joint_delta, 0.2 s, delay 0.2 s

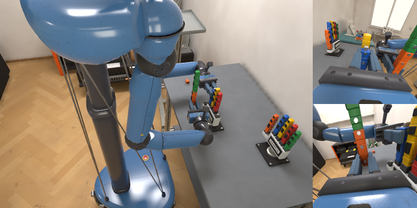R joints -2 -18 96 92 -83 78, 329 15 954, 9 100 0, 100 -9 0, 22. L joints 4 1 85 90 -94 85, 437 18 995, 0 -100 1, -100 0 -1, 23. Torso joints 750. Base. Camera -36 -731 1770, 15 68 -72, 98 -22 1

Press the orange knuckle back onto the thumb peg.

R500500500501500499478 L500499512500500510477 B500500500
